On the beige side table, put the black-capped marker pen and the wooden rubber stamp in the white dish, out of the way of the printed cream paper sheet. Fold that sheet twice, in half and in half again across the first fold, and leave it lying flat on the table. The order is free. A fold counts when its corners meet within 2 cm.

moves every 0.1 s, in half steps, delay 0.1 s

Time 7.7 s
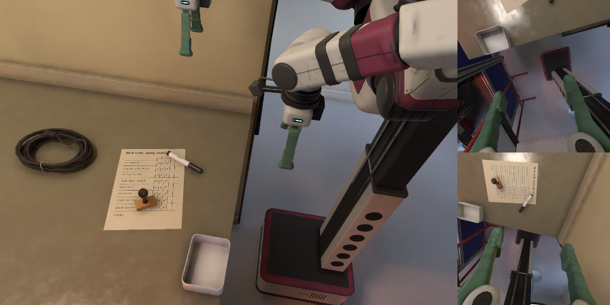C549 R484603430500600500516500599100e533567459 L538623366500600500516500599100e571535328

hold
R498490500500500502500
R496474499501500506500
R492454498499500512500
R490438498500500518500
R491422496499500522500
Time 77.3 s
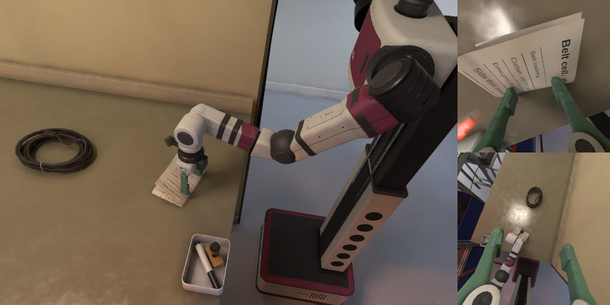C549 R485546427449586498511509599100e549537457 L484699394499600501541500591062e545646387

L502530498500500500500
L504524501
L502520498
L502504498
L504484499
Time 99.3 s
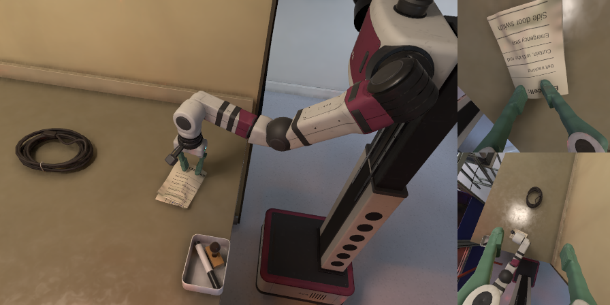C549 R485546427449586498511509599100e549537457 L483696405500600500405500532026e543642394

L500522500
L500520502
L500518500
L502512500
L502508500500500500492
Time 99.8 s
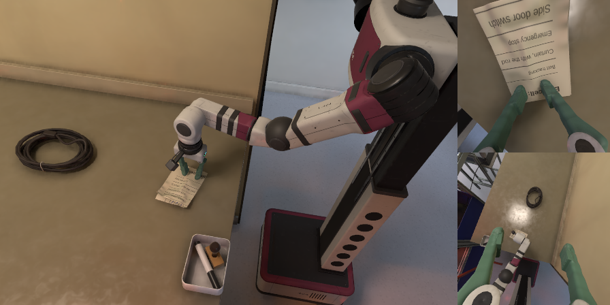C549 R485546427449586498511509599100e549537457 L483702405500600500405500532026e543642394

L504508499
hold
L504508499
L504508499500500500504
L504508499
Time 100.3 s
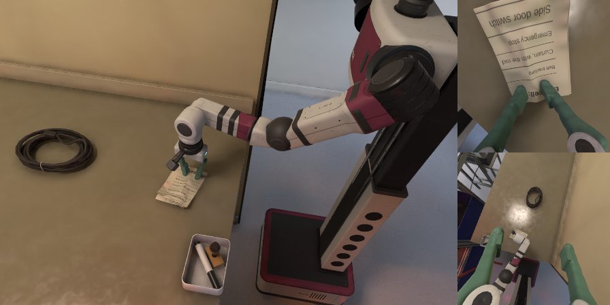C549 R485546427449586498511509599100e549537457 L483702405500600500405500532022e543642394

L502506498
L502492500500500498500
L502478500
L500468500
L500464498500500500507
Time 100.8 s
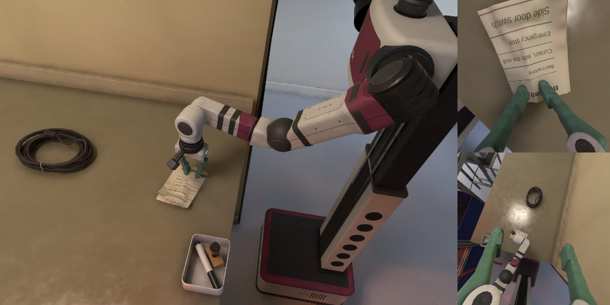C549 R485546427449586498511509599100e549537457 L484700405500600500405500532019e544643394

L497464493
L491468486
L480478469
L469488454
L464492447
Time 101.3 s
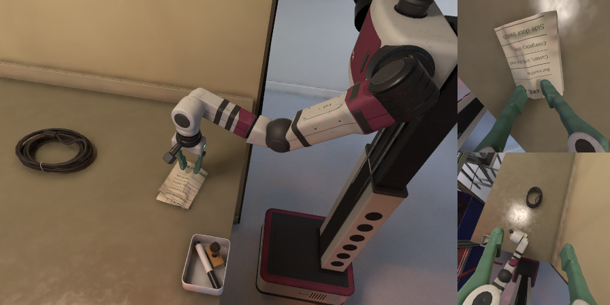C549 R485546427449586498511509599100e549537457 L481691402500600500405500532026e541642392

L465492445
L466492448
L468490450
L474492460
L480494471
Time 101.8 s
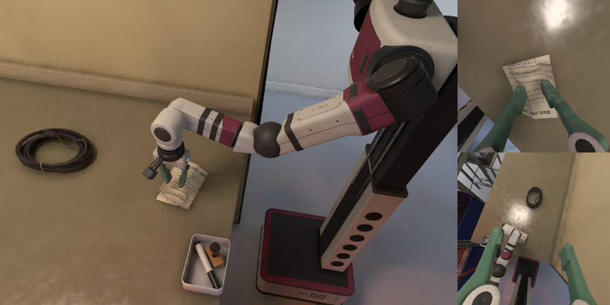C549 R485546426449586498511509599100e549537457 L472689387500600500405500532026e533635382

L489496485
L497498495
hold
hold
hold
L516508493
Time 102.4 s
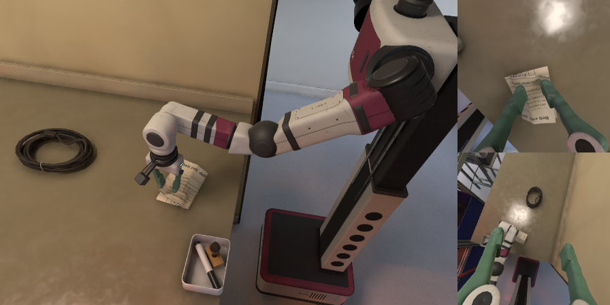C549 R485546427449586498511509599100e549537457 L469688383500600500405500532026e530633380

L532516486
L539520482
L539522482
L529524488
L515522495
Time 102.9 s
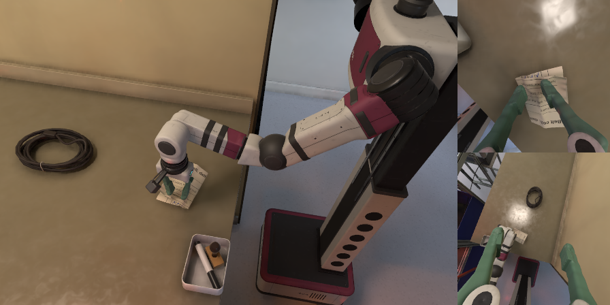C549 R485546427449586498511509599100e549537457 L476692379500600500405500532026e538641377

L504522499
L500524500
L500524500
L500524500
L500522500
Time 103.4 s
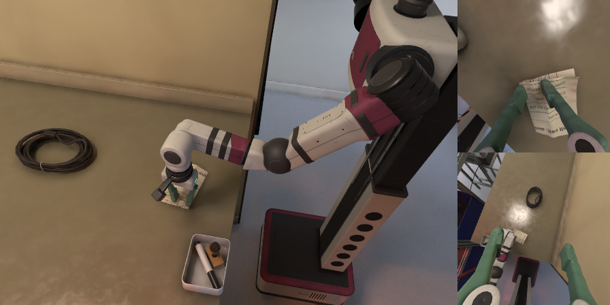C549 R485546427449586498511509599100e549537457 L478699379500600500405500532026e539643377

L500520500
hold
L502510500500500500490
L500510500500500500490
L500510500500500498490
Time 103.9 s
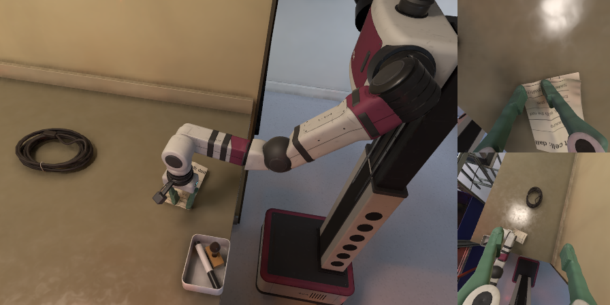C549 R486545427449586498511509599100e549537457 L478702379499600500405499532026e539643377

hold
hold
L502510498500500500500
hold
L507510497
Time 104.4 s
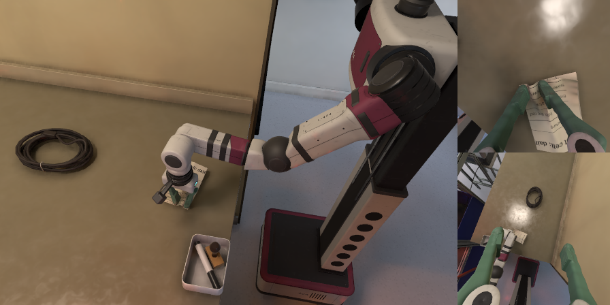C549 R485546427449586498511509599100e549537457 L478702379499600500405499532017e539643377

L511510496
L511510496
L507506495
L505494497
L502478498
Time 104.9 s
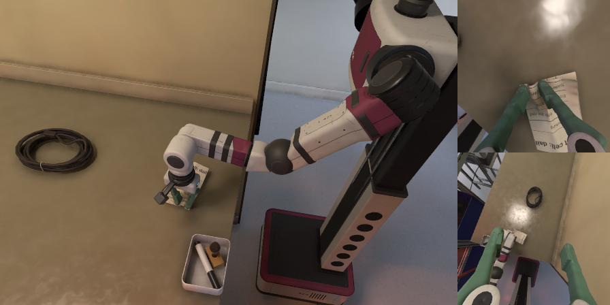C549 R485546427449586498511509599100e549537457 L479702379499600500405499532017e541644377

L500466498
L502460500500500500508
L505460505
L507466514
L516478532
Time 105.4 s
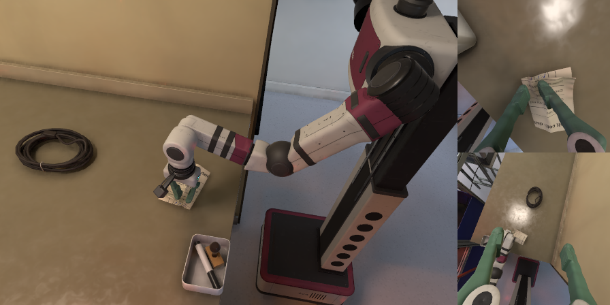C549 R485546426449586498511509599100e549537457 L480693379499600500405499532016e541645376

L524488550
L530494560
L532494562
L532494562
L530496560
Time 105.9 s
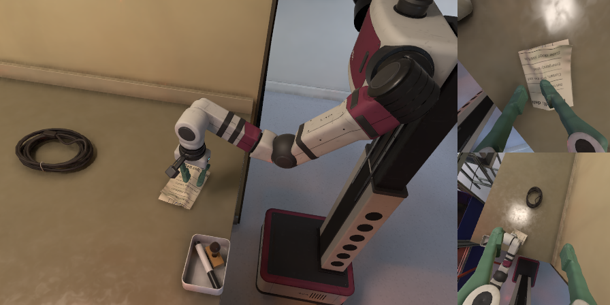C549 R485546427449586498511509599100e549537457 L487689392499600500405499532024e546647386

L524496548
L517496534
L510500519
hold
L500500500
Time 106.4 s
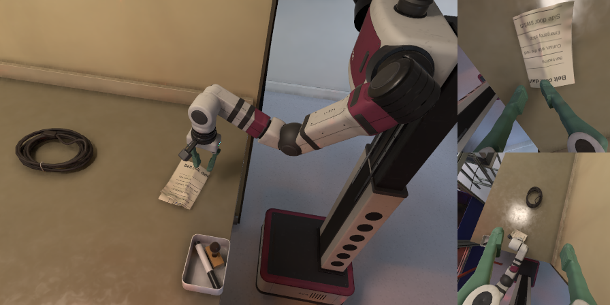C549 R485546427449586498511509599100e549537457 L493688403499600500405499532024e551647395

hold
L500502500
L502516502500506500500
L503530503500514500500
L503534503500514500500
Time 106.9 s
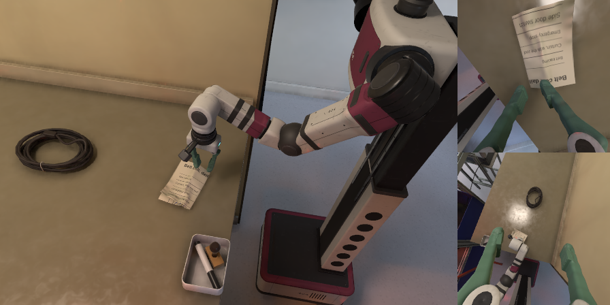C549 R485546427449586498511509599100e549537457 L493690403500600500406500534024e552648395

L502530500500508500500
L502526500500504500500
L500522500
L500522500
L500522500
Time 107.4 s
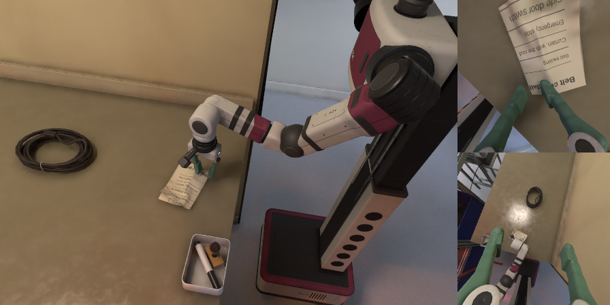C549 R485546427449586498511509599100e549537457 L493698403500600500409500541024e553648395

L502520500
L500518500
L500512500
L502508498500500500497
hold
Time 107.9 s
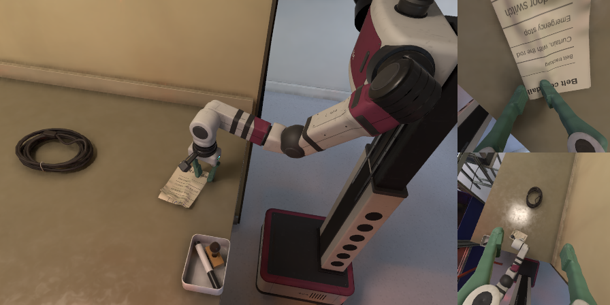C549 R485546427449586498511509599100e549537457 L493702404499600500409499540024e553649394

L502508498
hold
L504508499500500498497
L507508497
L507508497498500498497
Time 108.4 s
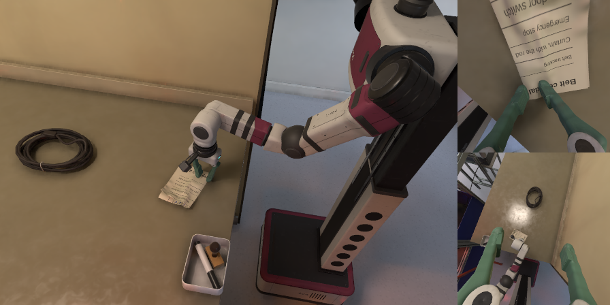C549 R485546427449586498511509599100e549537457 L493702404499600501409498541019e554649394

L507508497
hold
hold
hold
hold
L504508499501500496496
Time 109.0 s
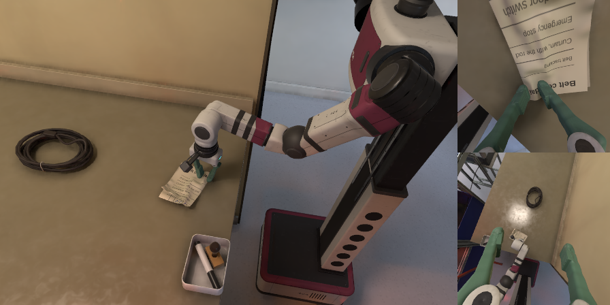C549 R485546427449586498511509599100e549537457 L494702403499600500409499541016e554649395

L505508497
hold
hold
hold
L502504498
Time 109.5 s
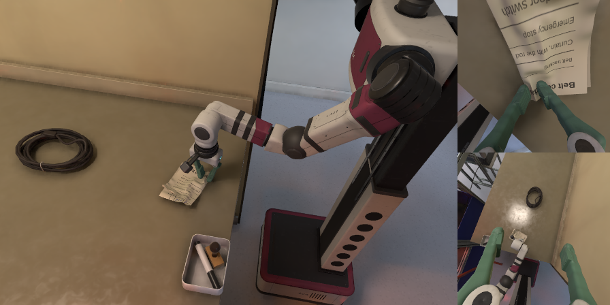C549 R485546427449586498511509599100e549537457 L494702403499600501409499541013e554649394

L502494498
L500480500
L500470500
L498468500500500500518
L492468500
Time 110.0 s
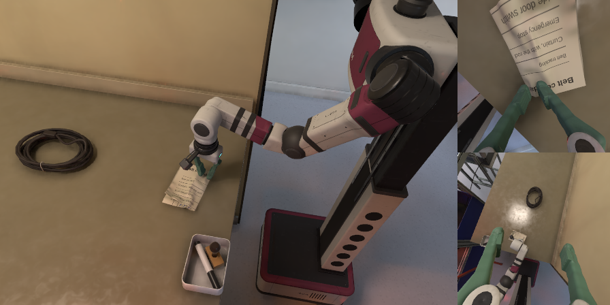C549 R485546427449586498511509599100e549537457 L494697403500600501409500541012e554649395

L481468502
L467468501
L457470501
L459474501
L469480502
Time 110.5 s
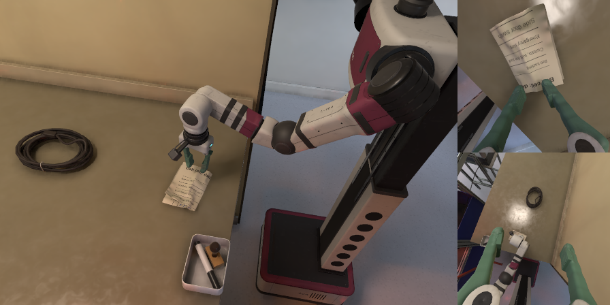C549 R485546427449586498511509599100e549537457 L486689403500600500409500541030e546645394

L485488501
hold
L500500500
hold
hold
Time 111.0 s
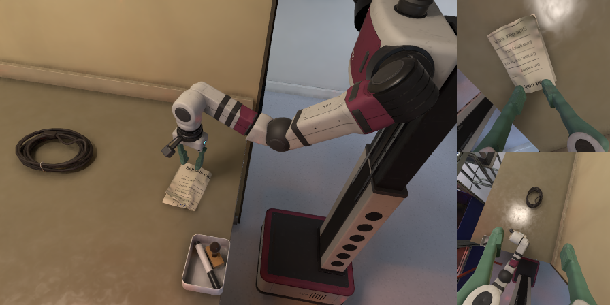C549 R485546427449586498511509599100e549537457 L483687404500600500409500541030e542642393

L498502479500496502540
L497504456500492502540
L496504442500490500540
L494504433502490500540
L493504429502490502537
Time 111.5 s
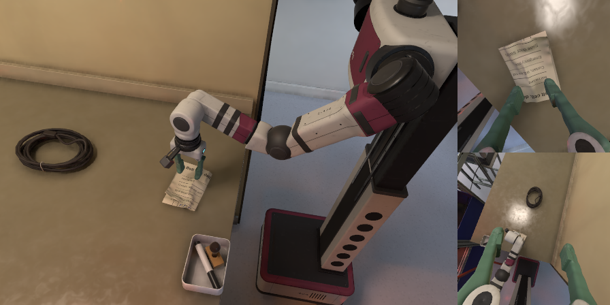C549 R485546427449586498511509599100e549537457 L482688394499600500406499535043e542643388

L494506431500490502500
L495512446500492500500
L498518463500494500500
L498526479
L500530492
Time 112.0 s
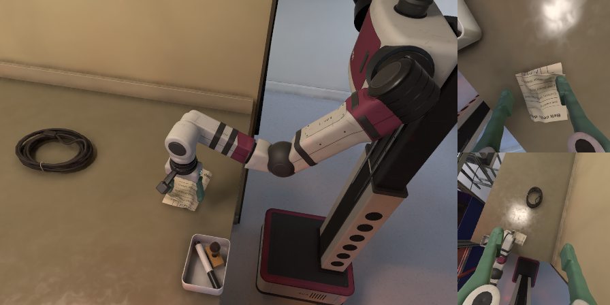C549 R485546426449586498511509599100e549537457 L481691379499600501404498528076e542645376

L499528496
L499524496
L497524493
L497524493
L499524496
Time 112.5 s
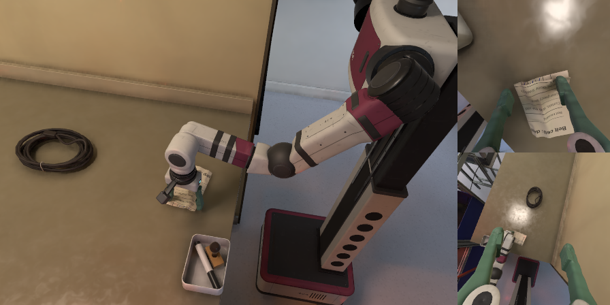C549 R485546427449586498511509599100e549537457 L480699377499600501404499528076e542645375

L500524498
hold
L502508500500498500495
L502508500
L504508501500500500492
